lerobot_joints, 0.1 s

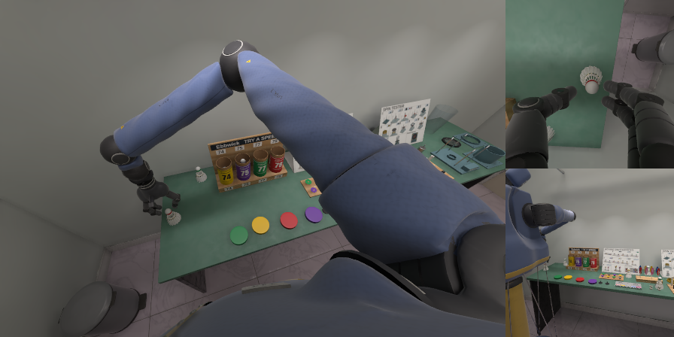R joints 97 -5 -114 96 -65 4 101, 612 240 121, -1 0 -100, 0 100 0, 45, tips 0 -34 177, 15 33 178, -15 33 178. Torso joints 783. Base. Camera 133 -24 817, 63 -20 -75, -30 -95 0
{"j1.pos": 96.6, "j2.pos": -5.3, "j3.pos": -113.7, "j4.pos": 95.9, "j5.pos": -65.4, "j6.pos": 4.1, "j7.pos": 100.7, "grip.pos": 29, "thumb_x.pos": 0.0, "thumb_y.pos": -34.2, "thumb_z.pos": 176.5, "index_x.pos": 15.2, "index_y.pos": 33.1, "index_z.pos": 178.5, "middle_x.pos": -15.2, "middle_y.pos": 32.9, "middle_z.pos": 177.9, "t1.pos": 783.2, "forward.pos": 0.0, "left.pos": 0.0, "turn_left.pos": 0.0}

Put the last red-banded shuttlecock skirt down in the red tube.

{"j1.pos": 95.5, "j2.pos": -5.6, "j3.pos": -114.6, "j4.pos": 95.4, "j5.pos": -64.6, "j6.pos": 2.9, "j7.pos": 100.4, "grip.pos": 29, "thumb_x.pos": 0.0, "thumb_y.pos": -34.3, "thumb_z.pos": 176.5, "index_x.pos": 15.2, "index_y.pos": 33.1, "index_z.pos": 178.4, "middle_x.pos": -15.2, "middle_y.pos": 32.5, "middle_z.pos": 177.8, "t1.pos": 782.9, "forward.pos": 0.0, "left.pos": 0.0, "turn_left.pos": 0.0}
